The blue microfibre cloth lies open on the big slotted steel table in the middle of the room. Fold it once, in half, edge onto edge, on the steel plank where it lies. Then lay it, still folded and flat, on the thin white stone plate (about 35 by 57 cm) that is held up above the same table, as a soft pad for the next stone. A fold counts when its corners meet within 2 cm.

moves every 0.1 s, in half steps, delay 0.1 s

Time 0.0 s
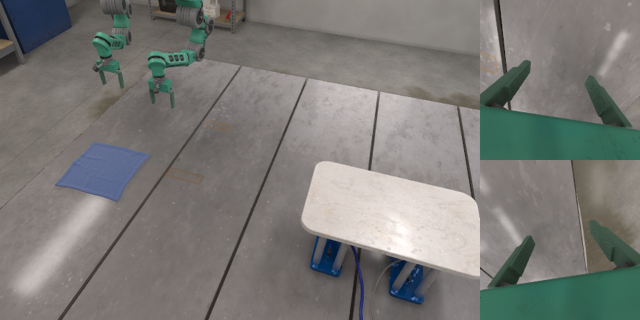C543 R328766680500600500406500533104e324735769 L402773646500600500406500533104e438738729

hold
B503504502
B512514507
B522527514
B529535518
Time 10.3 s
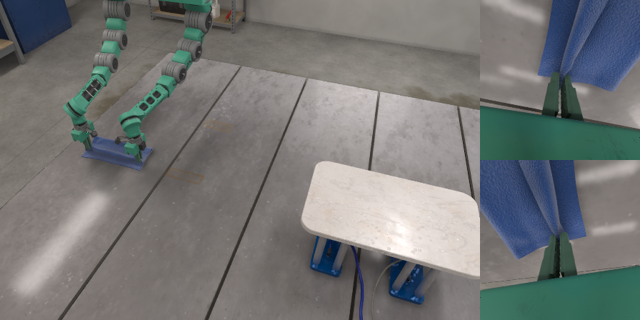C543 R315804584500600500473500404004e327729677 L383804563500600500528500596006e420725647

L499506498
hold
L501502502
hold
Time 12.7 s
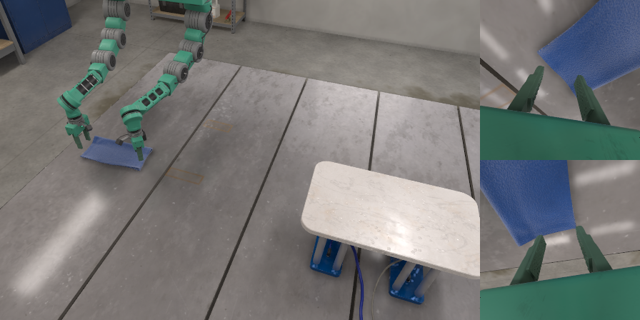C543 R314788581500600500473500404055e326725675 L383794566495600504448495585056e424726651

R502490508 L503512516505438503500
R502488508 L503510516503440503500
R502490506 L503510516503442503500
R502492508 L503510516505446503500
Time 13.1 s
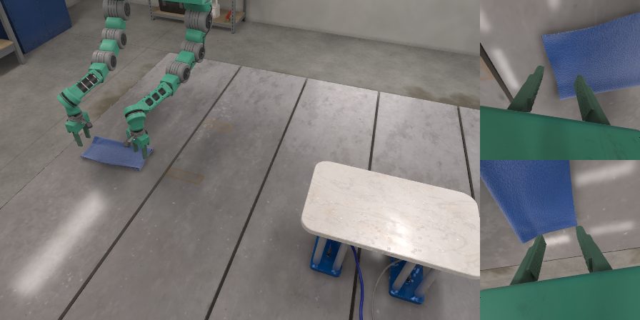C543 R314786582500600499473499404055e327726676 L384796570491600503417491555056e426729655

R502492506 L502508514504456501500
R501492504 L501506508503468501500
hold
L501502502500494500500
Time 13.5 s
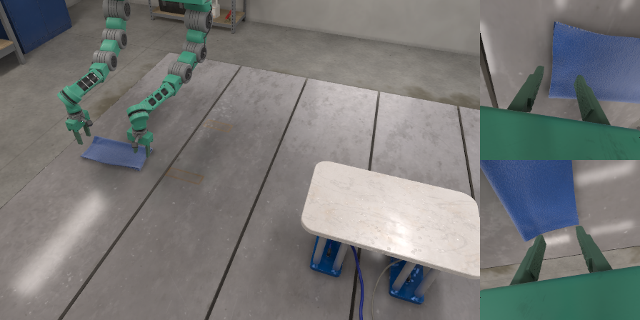C543 R314785583500600500473499404055e327727677 L384797572489599503405489529056e427731657

hold
hold
hold
L492514502500498500500
L487528504500496500500
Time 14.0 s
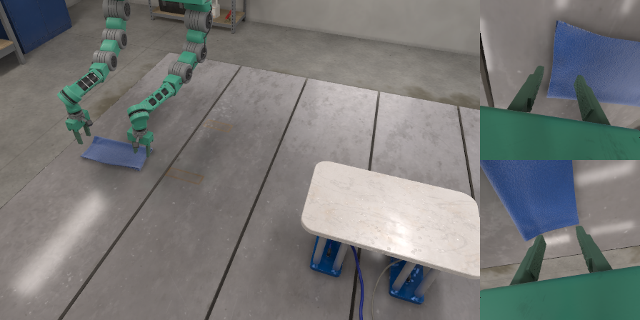C543 R314785583500600500473500404055e327727677 L384797572490599503405489528056e427731658

L487536504
L492530502500498500500
L498526501
L500524500500498500489
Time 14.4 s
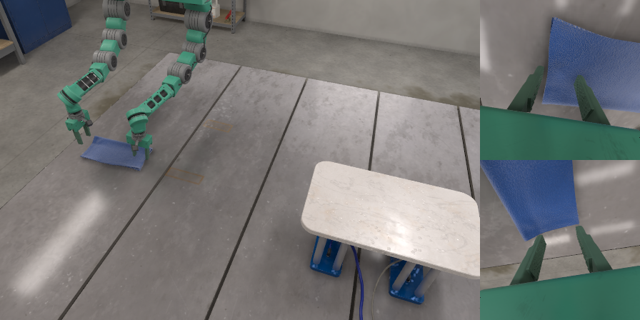C543 R314785583500600500473500404055e327727677 L382804573490599503404489526056e426732657

L500516500
L500508500500500500478
L500504500
L500504500500500500470
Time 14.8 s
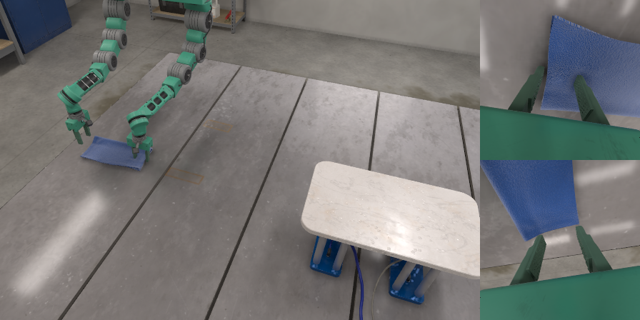C543 R314785583500600500473500404055e327727677 L382806573490599503404489526049e426732657

L502506499
L500506500500500500490
L500506500500500500490
L500506500500500500490
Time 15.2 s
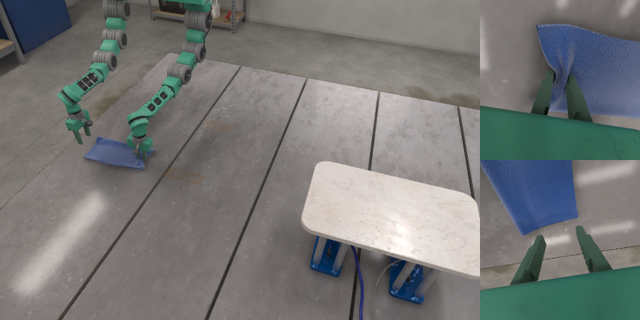C543 R314785583500600500473500404055e327727677 L382807573490599503404489526022e426732657

L501508502500500500490
L501508502500500500490
hold
L501508504500500500491
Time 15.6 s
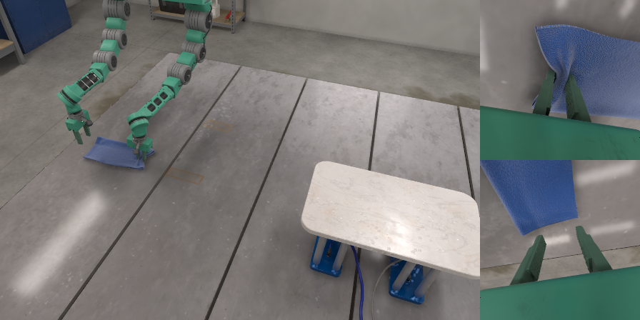C543 R314785583500600500473500404055e327727677 L381808572489599503404489526015e426732657

L501508504500500500493
L501506504500500500494
L501506504501500497494
L503506503501500497495
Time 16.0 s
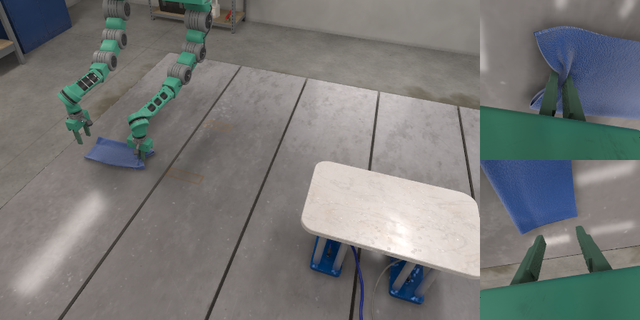C543 R314785583500600500473500404055e327727677 L381808573489599502404488526009e426733657

hold
L503502503
L501486504
L499464503
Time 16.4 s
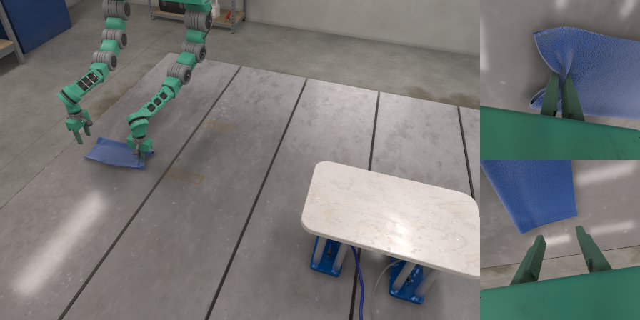C543 R314785583500600500473500404055e327727677 L382808573490599503404489526008e426732657

L492434501497500499500
L488416502496500499500
L484406503492500496500
L480402504492500494500
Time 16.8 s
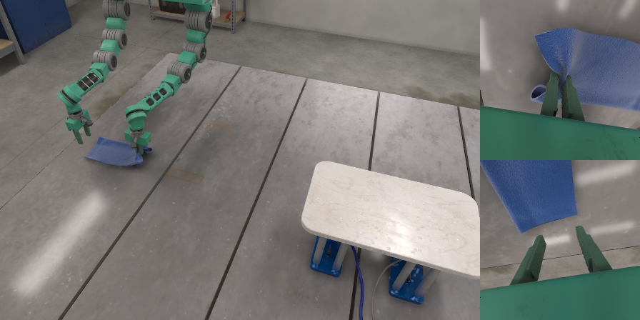C543 R314785583500600500473500404055e327727677 L380794573490599500404490526008e425730660

L478404505489500493500
L480406502490500495500
L484420503492500494500
L488436502494500496500
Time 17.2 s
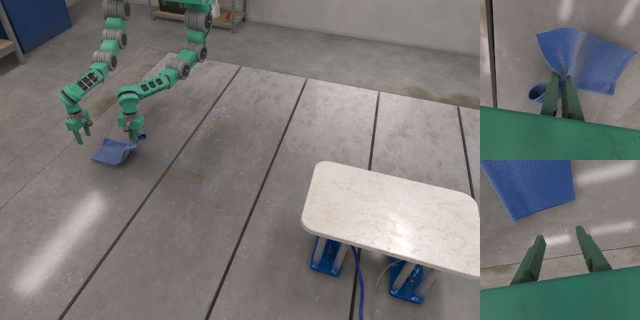C543 R314785583500600500473500404055e327727677 L376775574494600493404496526008e423726661

L492462501
L498486501497500499500
hold
hold
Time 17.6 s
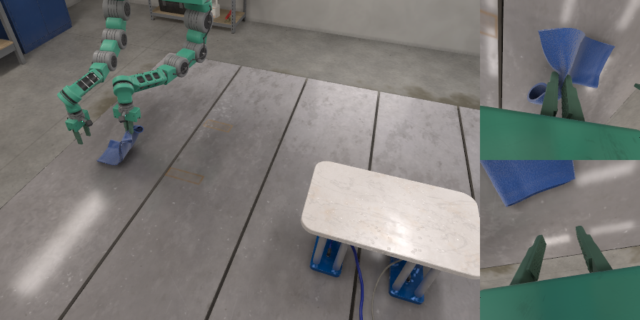C543 R314785583500600500473500404055e327727677 L375768574495599490404498526008e422724662

hold
hold
R500496500 L499496498
R500488500e499482498 L500488500
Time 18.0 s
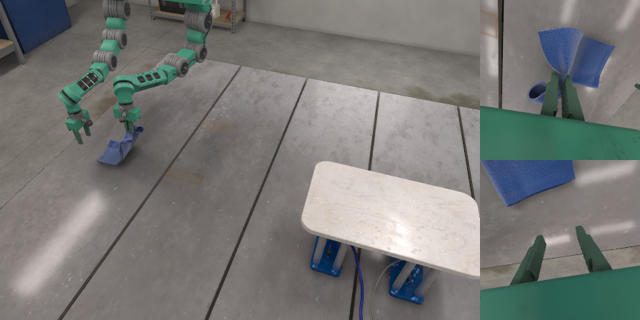C543 R314785583500600500473500404055e327727677 L375769574495599490404498526008e422724662

R500478500e499470498 L500476500
R499466498e499460498 L499466498
R500460500e499460498 L499460498e497466497
R500448500e499448498 L500448500e499454498
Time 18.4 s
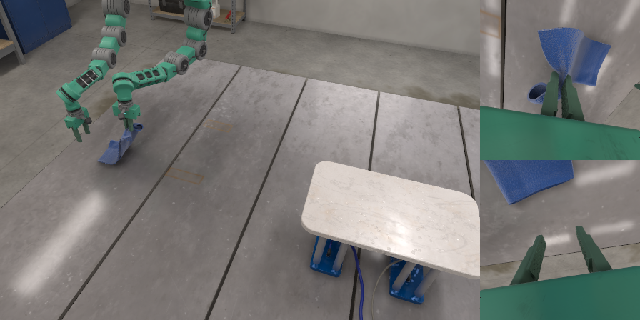C543 R314780583500600500473500404055e327720677 L375763574495599490404498526008e422718662

R500442500e499444498 L500440500e499446498
R500434500e499442498 L502434499e499440498
R500440500e499448498 L502442499e499446498
R499448498e499452498 L500450500e500452500
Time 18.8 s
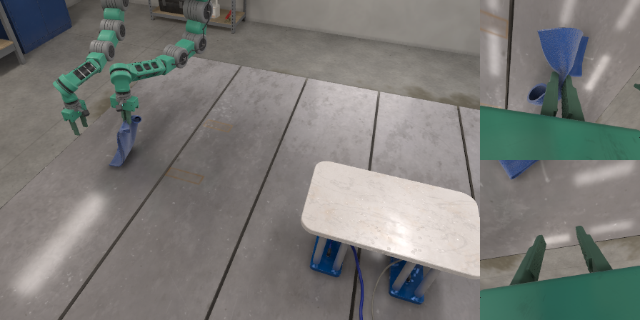C543 R314767583500600500473500404055e327709677 L375751574495599490404498526008e422707661

R500460500e499456498 L501458502e500456500
R500458500e499456498 L501456502e500456500
R501454502e500454500 L500454500e499454498
R500450500e500452500 L499452498e499452498
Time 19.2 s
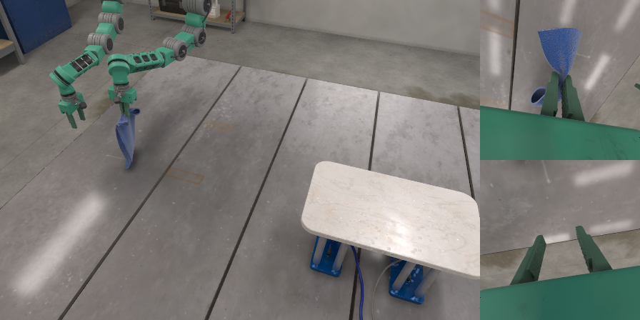C543 R314758583500600500473500404055e327700677 L375742574495599490404498526008e422698662

R500456500e499454498 L499456498e499454498
R500458500e499456498 L500456500e500456500
R500458500e499456498 L501458502e500458500
R500454500e499456498 L500454500e500456500
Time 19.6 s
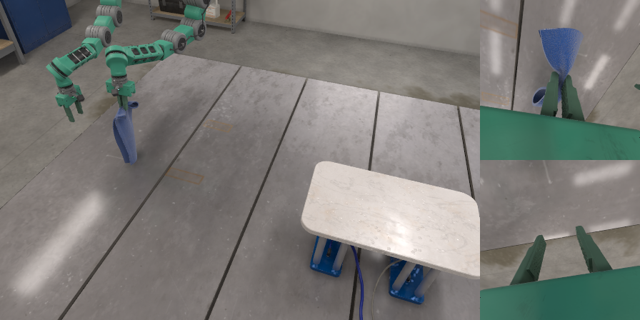C543 R314749583500600500473500404055e327691677 L375733574495599490404498526008e422689661

R500458500e500458500 L500458500e500456500
R500458500e500458500 L500456500e499456498
R500460500e499456498 L500458500e500458500
R500456500e499456498 L500456500e499456498
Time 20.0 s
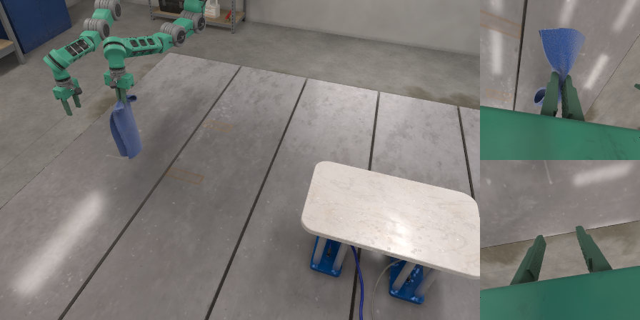C543 R314741583500600500473500404055e327684677 L375725574495599490404498526008e422682662

R500454500e499456498 L500456500e499456498
R500456500e500458500 L502458499e500458500
R500460500e500458500 L502458499e500458500
R500462500e499458498 L500460500e500458500
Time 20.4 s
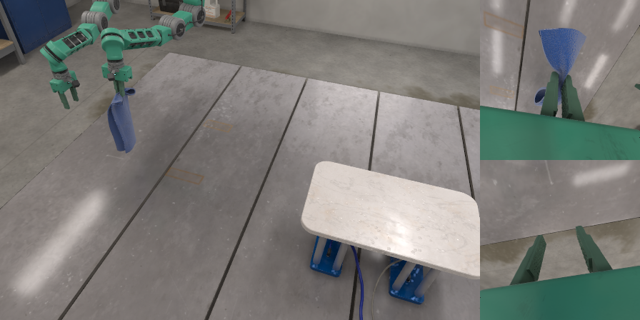C543 R314731583500600500473500404055e327673677 L375715574495599490404498526008e422672661

R500462500e499458498 L500462500e500458500
R500468500e500460500 L500468500e500462500
R500478500e500470500 L500478500e500472500
L500488500
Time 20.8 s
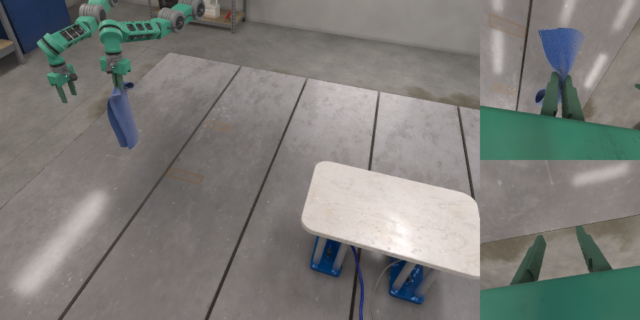C543 R314724583500600500473500404055e327666677 L375708574495599490404498526008e422664662

hold
R501498502
hold
hold
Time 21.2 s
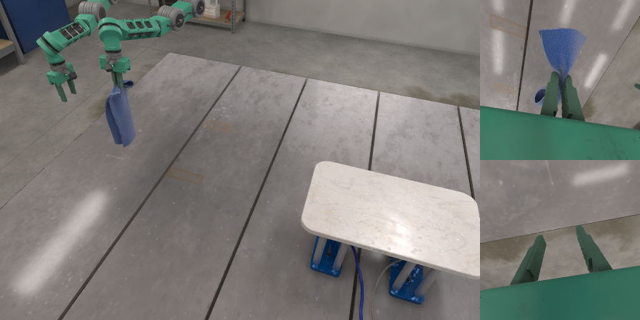C543 R314724583500600500473500404055e327665677 L375708574495599490404498526008e422664662

hold
hold
hold
hold
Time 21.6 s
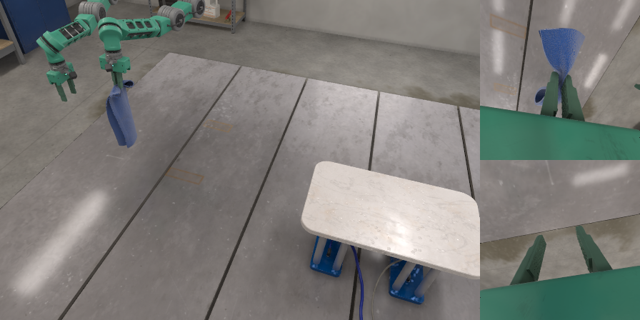C543 R314724583500600500473500404055e327665677 L375708574495599490404498526008e422664662

B499503498
B497509496
B496515493
B494521490
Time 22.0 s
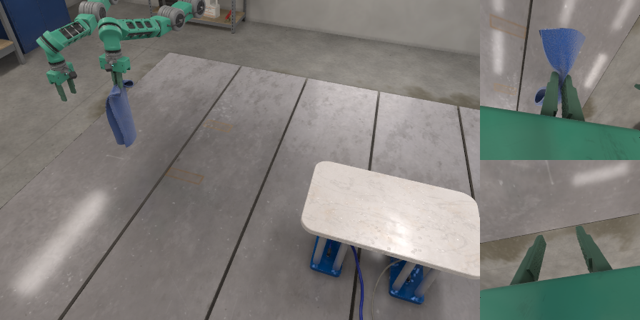C543 R315724584500600500472500404055e329665678 L375707574495599490404498527008e425664661

B493527487
B491533484
L504500501 B490538482
B489543479
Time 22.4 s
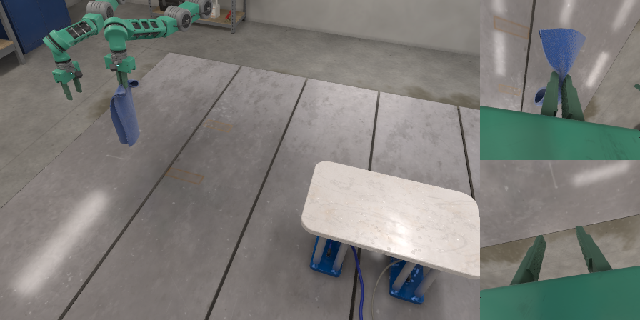C543 R322724587500600500468500405055e341665681 L382708575495599491405498531008e435664660

B488547477
B487552475
B486557473
B485560471
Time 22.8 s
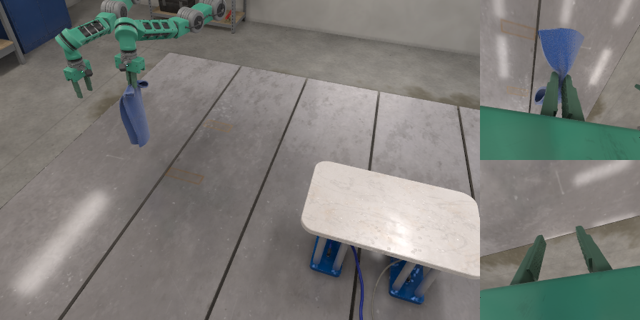C543 R333724591500600500462500408055e359665683 L392708575494599491407498537008e452664656

B484564469
B483566468
B483570467
B483571466
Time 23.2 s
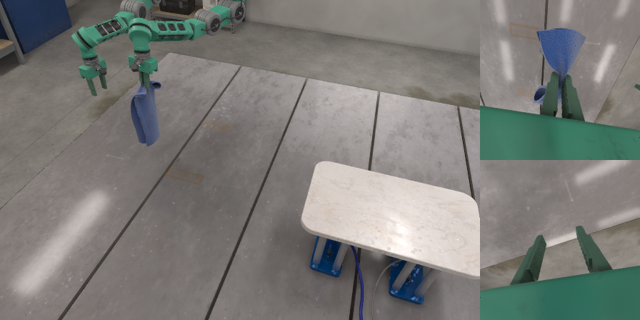C543 R349724596500600500454500411055e384665685 L406708575493599491411498545008e473664649

L499500498500502500500 B482573465
B482574464
B481575464
B481576464
